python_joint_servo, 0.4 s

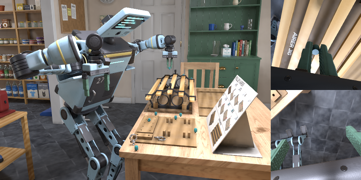R joints 137 76 -85 119 -75 107 -134, 401 -380 1007, 0 0 -100, 0 -100 0, 110. L joints 109 121 -64 119 103 -100 -56, 234 574 981, 0 -1 -100, 84 55 -1, 15. Torso joints 354. Base. Camera 1142 -1099 1250, -58 78 -23, 80 59 -2
right.servo_j([2.400, 1.330, -1.477, 2.085, -1.318, 1.861, -2.347])
right.gripper.move(0.110)
left.servo_j([1.894, 2.105, -1.122, 2.080, 1.806, -1.747, -0.974])
left.gripper.move(0.015)
torso.move(0.354)
base.move(0.000, 0.000, 0.000)

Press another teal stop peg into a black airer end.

left.servo_j([1.912, 2.236, -1.276, 1.841, 1.731, -1.673, -1.474])
left.gripper.move(0.000)
